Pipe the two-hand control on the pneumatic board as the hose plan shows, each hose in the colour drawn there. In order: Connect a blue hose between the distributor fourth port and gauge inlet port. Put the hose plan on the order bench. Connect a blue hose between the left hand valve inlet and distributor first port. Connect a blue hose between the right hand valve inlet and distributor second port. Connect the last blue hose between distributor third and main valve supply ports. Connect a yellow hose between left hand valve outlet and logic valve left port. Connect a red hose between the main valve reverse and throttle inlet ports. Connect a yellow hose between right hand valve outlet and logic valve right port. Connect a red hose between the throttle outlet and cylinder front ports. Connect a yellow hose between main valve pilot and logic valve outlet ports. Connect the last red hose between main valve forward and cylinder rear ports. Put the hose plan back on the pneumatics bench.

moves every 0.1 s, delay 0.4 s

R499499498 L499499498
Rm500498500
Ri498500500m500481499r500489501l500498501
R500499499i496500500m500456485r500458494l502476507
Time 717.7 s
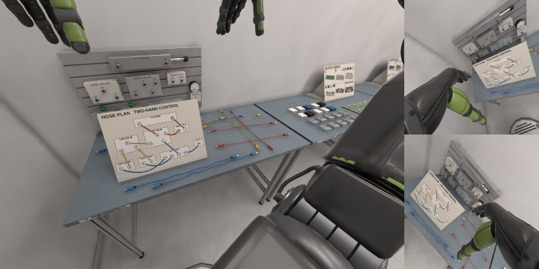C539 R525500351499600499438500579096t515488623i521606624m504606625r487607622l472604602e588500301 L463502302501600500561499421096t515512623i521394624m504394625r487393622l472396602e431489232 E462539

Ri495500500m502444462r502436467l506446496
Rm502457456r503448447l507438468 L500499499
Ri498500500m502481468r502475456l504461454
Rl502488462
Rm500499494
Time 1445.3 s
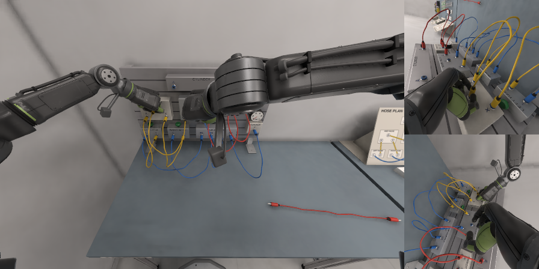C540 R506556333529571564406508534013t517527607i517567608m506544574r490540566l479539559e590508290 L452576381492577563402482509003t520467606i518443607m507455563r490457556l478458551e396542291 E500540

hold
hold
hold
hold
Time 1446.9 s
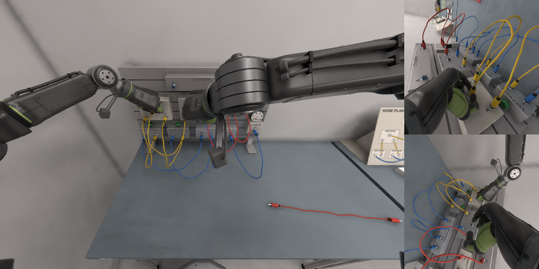C541 R506556333529571564406508534013t517527607i517567608m506544574r490540566l479539559e590508288 L451576379491577563402482508003t520467607i518443608m507455563r490457556l478458551e395542288 E500540

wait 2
Lt501490495i502509495
L502499496t500500499i500501500
Lt500502500i500498500
Lt500505501i499496500
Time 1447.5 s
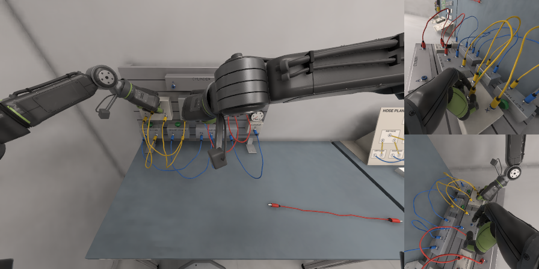C541 R506556332529571564406508534013t517527607i517567608m506544574r490540566l479539559e590507288 L451576378491577563402482508003t519467607i518443608m507455563r490457556l478458551e395542287 E500540

Lt500507501i499491499m500501503r500501502l500501501
Lt499507499m500501507r500500504l501502505
Lt499501499m500502507r500501504l501501503
L501499500t499498499i500499500m500501507l501502505
Lm500500505r500503504l501501504
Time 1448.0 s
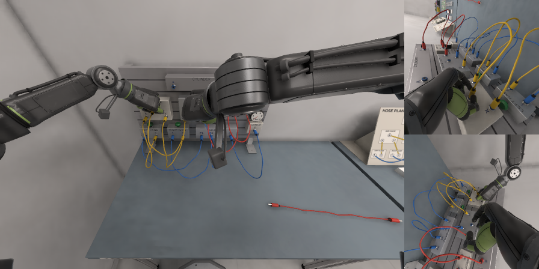C541 R506556332529571564406508534013t517527607i517567608m506544574r490540566l479539559e590507289 L452576378491577563402482509007t519470608i518440608m507455563r490457556l478458551e395542288 E500540

Lr500502504
R502499498 L501497498r500501504l500500502
R505498498500502500500 L502491496r500500502l500500502
R510498498500503501500 L504483493m500500501r500500502
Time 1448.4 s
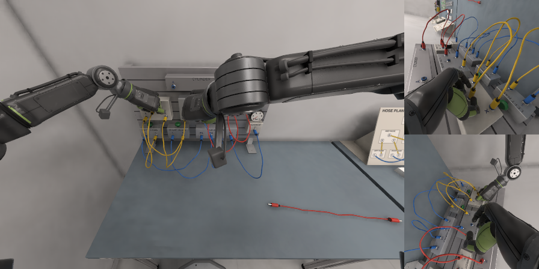C541 R506556333529571564406508534013t517527607i517567608m506544574r490540566l479539559e590508289 L451576378491577563402482508013t518473607i517434608m507457570r490458560l478460555e395542288 E500540

R515497497501505501500 L505479486501497500500
R519497496501507501500 L505478478502494500500
R522497496501508501500 L503481470503489499500
R523496496501508501500 L502485464504486498500e482488475
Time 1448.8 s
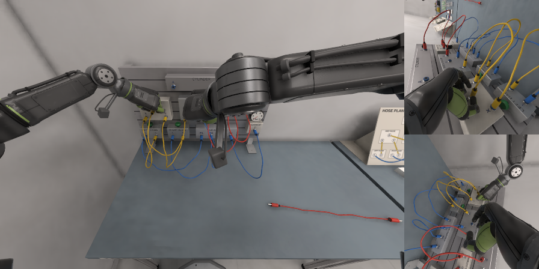C541 R507556332530571563407508535013t517527607i517567608m506544574r490540566l479539559e590507288 L452574378491577563402482508012t518472607i517434608m507456574r490460565l479461559e395541287 E500540

R524496496500509501500 L502487461505485499500
R523496496500509501500 L502487462505484499500
R523497496501509500500 L504489466504484498500
R524497497501509500500e510499489 L506491471503484498500
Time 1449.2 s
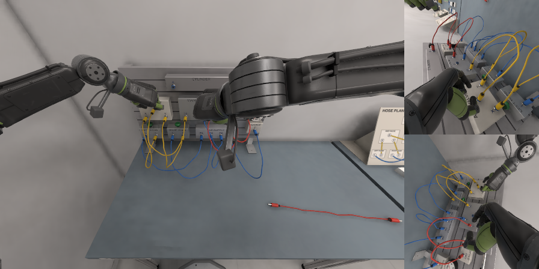C541 R515555331535571561411506545013t517527607i517567608m506544574r490540566l479539559e594508286 L453566368484575564402483496011t518472607i517434608m507457574r490460566l479461560e390538282 E500540

R523497497501509501500 L508492475502484498500
R523497497501509501500 L510492477501483497500e506486501
R523496496501509501500 L511492478501483497500
R524497496500508501500 L510493478501484498500
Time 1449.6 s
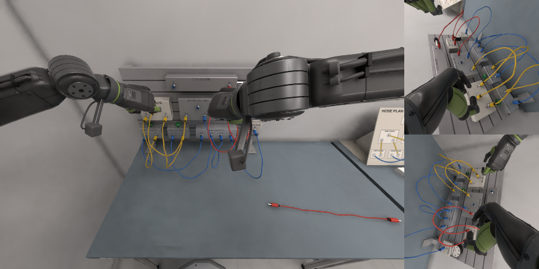C541 R525554330542571557417505556013t517527607i517567608m506544574r490540566l479539559e600508283 L453561353471571565405486473012t518472607i517434608m507457574r490460566l479461560e384534273 E500540

R524497496500508501500 L509494478502484498500
R523497496501509501500 L510493478502484497500
R523497496501509500500 L510493478502483497500
R522496497501509500500e509500490 L508492479502484497500
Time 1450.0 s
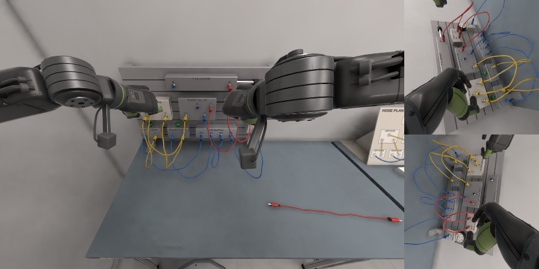C541 R535553329548571552425502566013t517527607i517567608m506544574r490540566l479539559e604508278 L456558344459571558414490450011t518472607i517434608m507457574r490460566l479461560e386528272 E500540

R521496497500508501500 L508493481502485498500
R518497497500507501500 L507494482501487498500
R514498497501505500500 L506495486501490499500
R509498498501504500500 L504496490501493499500
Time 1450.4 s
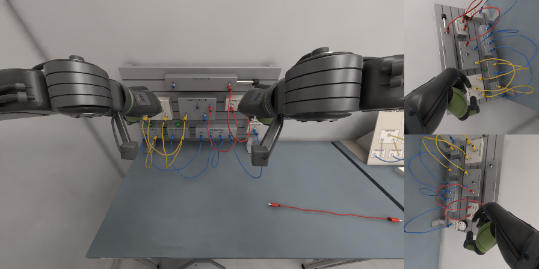C541 R545552328553571546434501575013t517527607i517567608m506544574r490540566l479539559e610510274 L459555334449571549428496431012t518472607i517434608m507457574r490460566l479461560e391522276 E500540

R504499499 L501498494500496499500
hold
R499499499
hold
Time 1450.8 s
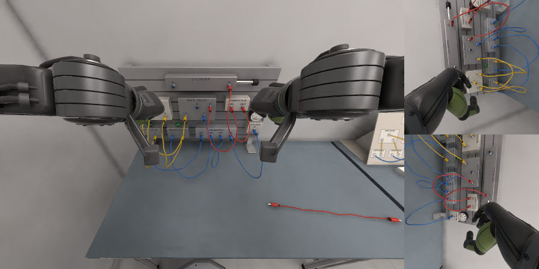C541 R552551327557571541441500581013t517527607i517567608m506544574r490540566l479539559e613511271 L461553328443571541441499419011t518472607i517434608m507457574r490460566l479461560e398515279 E500540

hold
hold
R499499498 L500500499
L499500499
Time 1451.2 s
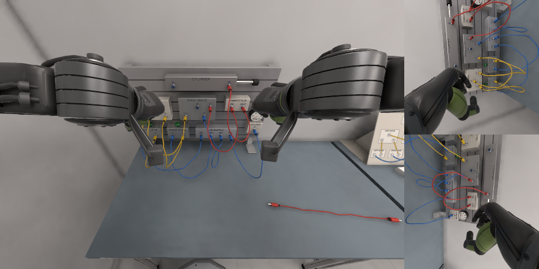C541 R553551327557571541442500582013t517527607i517567608m506544574r490540566l479539559e614511270 L462553327443572540443500418011t518472607i517434608m507457574r490460566l479461560e400514279 E500540

hold
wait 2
B499498500
B498494500
B497487500
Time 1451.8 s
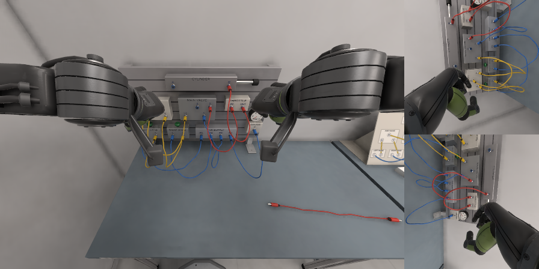C541 R553551327557571541442500582013t517527607i517567608m506544574r490540566l479539559e613511270 L461553327443572540443499418012t518472607i517434608m507457574r490460566l479461560e399514279 E500540

B495480500
B493472500
B491466500
B489460500
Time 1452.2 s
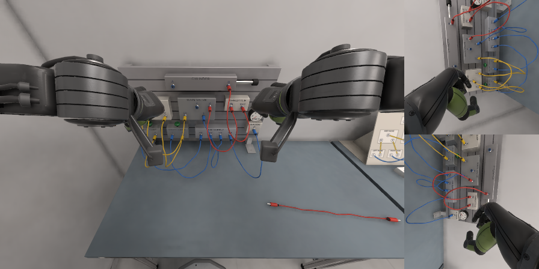C541 R553551327557571541442500582013t517527607i517567608m506544574r490540566l479539559e614511270 L461554327443572540443500418012t518472607i517434608m507457574r490460566l479461560e400514279 E500540

B488455500
B487450500
B486446499
B484442499
